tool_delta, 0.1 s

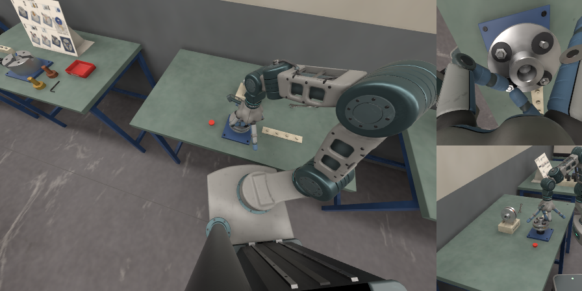R 128 590 373, 0 100 0, 97 0 25, 9, tips 0 -14 127, 124 0 138, 0 14 128, -124 0 138. Base. Camera 684, 0 91 42, 100 0 0

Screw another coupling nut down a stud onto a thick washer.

R500501496500500533498t500501500i500500500m500499500r500500500 B500500500
